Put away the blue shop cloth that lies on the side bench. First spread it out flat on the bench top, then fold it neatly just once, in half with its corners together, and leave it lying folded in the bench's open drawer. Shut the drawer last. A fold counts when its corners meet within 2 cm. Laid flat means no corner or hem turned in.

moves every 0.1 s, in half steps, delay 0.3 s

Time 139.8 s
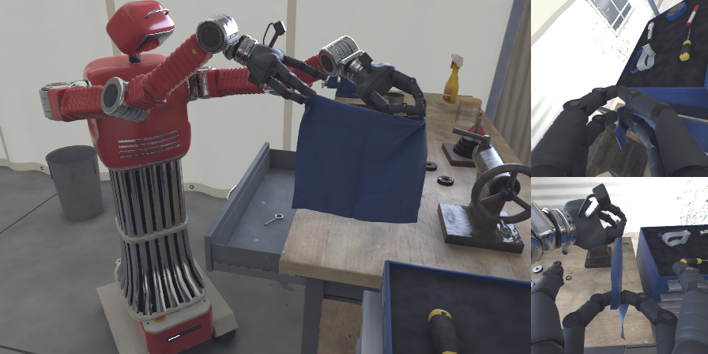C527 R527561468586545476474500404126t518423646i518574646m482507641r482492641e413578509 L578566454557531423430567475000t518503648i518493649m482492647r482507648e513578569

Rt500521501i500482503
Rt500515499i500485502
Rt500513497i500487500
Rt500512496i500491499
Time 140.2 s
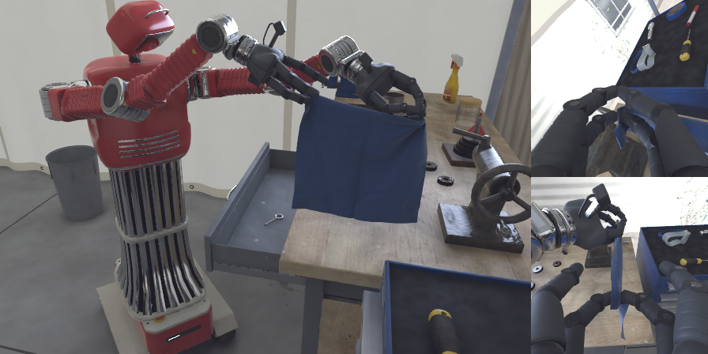C527 R527561468586545476474500404090t518450651i518556650m482507641r482492641e413578509 L578566454557531423430567475000t518503648i518493649m482492647r482507648e513578569

Rt500509497i500493499
Ri500494498
Ri500494498
Ri500494498
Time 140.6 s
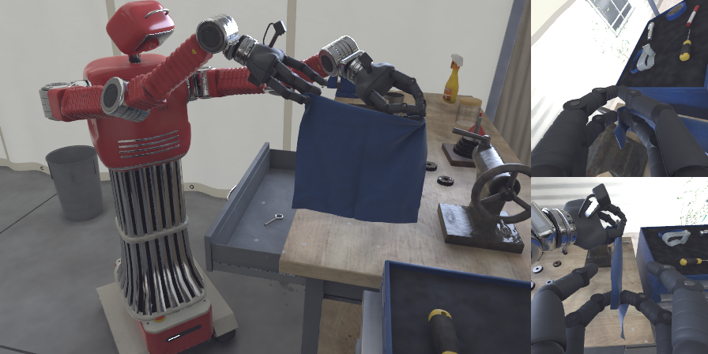C527 R527561468586545476474500404058t518468648i518541651m482507641r482492641e413578509 L578566454557531423430567475000t518503648i518493649m482492647r482507648e513578569

Ri500494498
Ri500495498
hold
R497502501 L498502499501500498500
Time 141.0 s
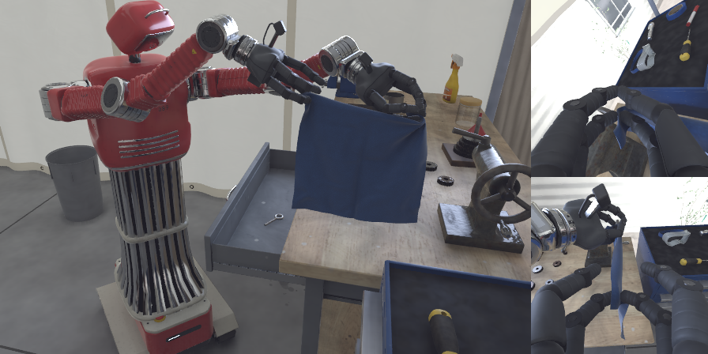C527 R527561468586545476474500404048t518470647i518534648m482507641r482492641e413578509 L578566454557531423430567475000t518503648i518493649m482492647r482507648e513578569

R498518499501500503500 L497518497505500497500
R499538496503500505500 L496536494509502497500
R500552494504500508500 L494548492513504498500
R501562503503498509500 L496556501517506499500
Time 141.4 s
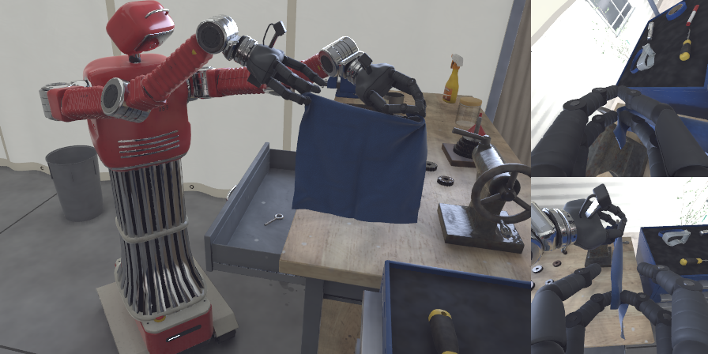C527 R527562468586546476474500404044t518470647i518530647m482507641r482492641e413579509 L578567454557531424431568476000t518503648i518493649m482492647r482507648e513578569

R505560523501494511500e499532491 L500558519520506504500
R511560545498492512500e499532491 L510558541522508509500
R516560560498488512500e503532499 L515556557523510514500
R518560569498486512500e504528501 L516556562524510516500
